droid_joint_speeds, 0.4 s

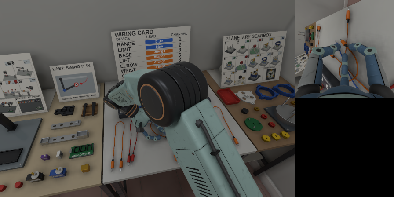R joints -26 38 87 -30 93 -19, 378 74 38, -41 -68 -60, 32 51 -80, 25, tips 0 -20 147, 18 10 146, -18 10 147. Torso joints 146. Base. Camera 63 195 598, 68 -13 -72, -19 -98 0

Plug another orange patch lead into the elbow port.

[0.14, -0.04, 0.17, 0.04, -0.12, 0.07, 0.89, 0.000, -0.002, 0.004, 0.004, 0.002, 0.003, -0.007, 0.003, 0.003, 0.000, 0.000, 0.000, 0.000]
